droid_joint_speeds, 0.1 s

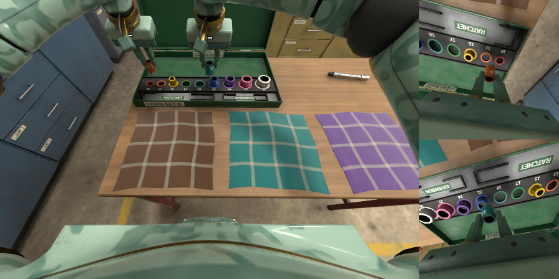R joints 116 5 -97 67 121 -99 93, 630 1 110, 26 0 -97, 1 100 0, 30. L joints 103 34 -76 85 114 -114 85, 637 200 112, 26 -1 -97, 2 100 0, 20. Torso joints 217. Base. Head 0 60. Camera 188 1 382, 50 0 -87, 0 -100 0

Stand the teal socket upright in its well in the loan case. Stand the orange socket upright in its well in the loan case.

[0.01, 0.01, 0.00, 0.03, 0.00, 0.00, 0.02, 1.00, 0.01, 0.01, 0.00, 0.03, 0.01, 0.00, 0.02, 1.00, 0.000, 0.003, 0.091, 0.00, 0.00, 0.00]
